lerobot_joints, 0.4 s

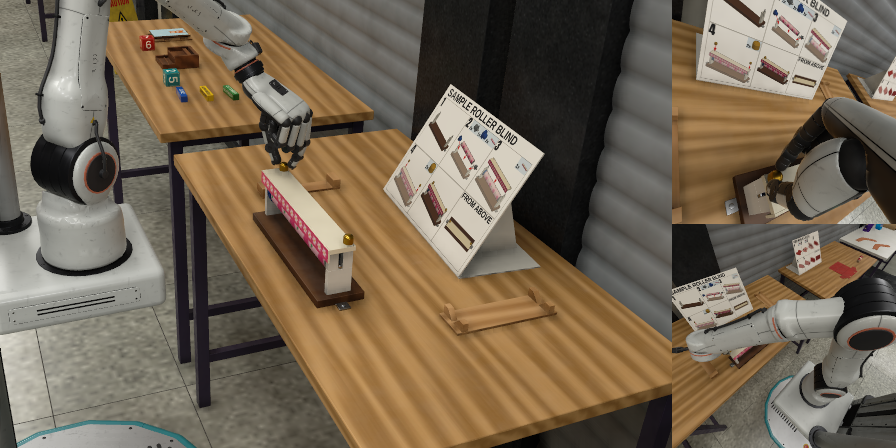R joints -35 6 120 -61 66 86, 517 170 149, -3 1 -100, 71 -70 -3, 5, tips 23 49 176, 23 86 179, 9 64 89, -14 61 80, -31 59 72. Torso joints 504. Base. Camera -97 -1379 879, 38 79 -47, 91 -41 5
{"j1.pos": -34.5, "j2.pos": 5.9, "j3.pos": 119.8, "j4.pos": -61.2, "j5.pos": 66.0, "j6.pos": 86.0, "grip.pos": 4, "thumb_x.pos": 22.7, "thumb_y.pos": 48.7, "thumb_z.pos": 176.0, "index_x.pos": 23.0, "index_y.pos": 85.8, "index_z.pos": 178.8, "middle_x.pos": 9.1, "middle_y.pos": 63.9, "middle_z.pos": 89.2, "ring_x.pos": -14.1, "ring_y.pos": 60.6, "ring_z.pos": 79.7, "little_x.pos": -31.3, "little_y.pos": 59.3, "little_z.pos": 72.5, "t1.pos": 504.1, "forward.pos": 0.0, "left.pos": 0.0, "turn_left.pos": 0.0}

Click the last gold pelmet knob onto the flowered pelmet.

{"j1.pos": -34.5, "j2.pos": 5.8, "j3.pos": 119.8, "j4.pos": -61.2, "j5.pos": 66.0, "j6.pos": 86.0, "grip.pos": 18, "thumb_x.pos": 21.5, "thumb_y.pos": 32.5, "thumb_z.pos": 176.0, "index_x.pos": 21.1, "index_y.pos": 100.1, "index_z.pos": 177.7, "middle_x.pos": 9.1, "middle_y.pos": 62.8, "middle_z.pos": 95.2, "ring_x.pos": -14.1, "ring_y.pos": 58.6, "ring_z.pos": 84.7, "little_x.pos": -30.3, "little_y.pos": 56.3, "little_z.pos": 77.5, "t1.pos": 504.1, "forward.pos": 0.0, "left.pos": 0.1, "turn_left.pos": 0.0}
